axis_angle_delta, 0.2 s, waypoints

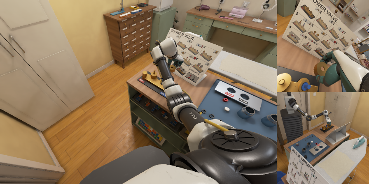R 533 -511 148, 0 0 -100, 19 -98 0, 43, tips 16 17 124, 24 74 125, 6 76 125, -11 43 55, -22 42 51. Base. Head -25 50. Camera 68 -37 642, 57 -27 -77, -42 -91 0

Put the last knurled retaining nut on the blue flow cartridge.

position: 0.0 0.0 0.1; rotation: 0.60 0.80 0.00 0.3; gripper: 2.9; thumb: 0.2 3.2 -0.9; index: -0.2 -1.7 -0.4; middle: 0.0 -1.6 -0.5; ring: 0.0 0.0 0.0; little: 0.0 0.0 0.0
base: 0.1 0.3 3.3
head: 0.9 -0.2
